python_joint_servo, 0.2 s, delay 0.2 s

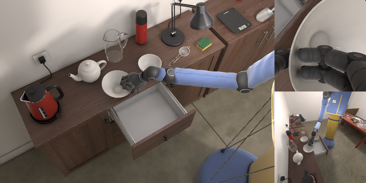R joints 12 8 -12 92 1 -64 15, 893 -201 869, 63 -2 -78, 78 -2 63, 2, tips 0 -45 176, 15 -21 143, -15 -19 147. Torso joints 939. Camera 605 650 2310, 12 -50 -86, -97 -23 0
arm.servo_j([0.205, 0.132, -0.216, 1.609, 0.016, -1.118, 0.258])
arm.gripper.move(0.002)
arm.move_thumb(0.000, -0.045, 0.176)
arm.move_index(0.015, -0.021, 0.143)
arm.move_middle(-0.015, -0.019, 0.147)
torso.move(0.939)

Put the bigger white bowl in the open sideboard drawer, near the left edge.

arm.servo_j([0.203, 0.133, -0.215, 1.618, 0.016, -1.119, 0.258])
arm.gripper.move(0.000)
arm.move_thumb(0.000, -0.028, 0.173)
arm.move_index(0.015, -0.026, 0.137)
arm.move_middle(-0.015, -0.026, 0.139)
